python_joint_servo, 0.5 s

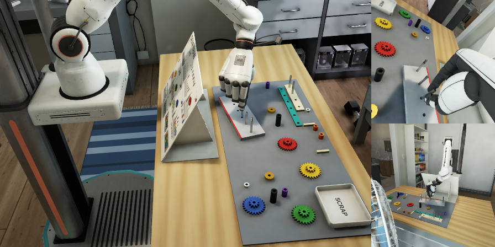R joints -13 45 90 -59 86 119, 605 -10 80, -2 -5 -100, -38 -92 5, 0, tips 22 53 176, 23 78 178, 9 65 89, -14 60 80, -31 59 73. Torso joints 586. Base. Camera 427 -1044 842, -2 78 -63, 100 -3 -7
arm.servo_j([-0.226, 0.794, 1.579, -1.022, 1.506, 2.069])
arm.gripper.move(0.000)
arm.move_thumb(0.022, 0.053, 0.176)
arm.move_index(0.023, 0.078, 0.178)
arm.move_middle(0.009, 0.065, 0.089)
arm.move_ring(-0.014, 0.060, 0.080)
arm.move_little(-0.031, 0.059, 0.073)
torso.move(0.586)
base.move(0.000, 0.000, 0.000)

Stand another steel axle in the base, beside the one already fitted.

arm.servo_j([-0.225, 0.803, 1.574, -1.028, 1.516, 2.063])
arm.move_thumb(0.022, 0.059, 0.175)
arm.move_index(0.024, 0.072, 0.176)
arm.move_ring(-0.014, 0.061, 0.079)
arm.move_little(-0.030, 0.059, 0.073)
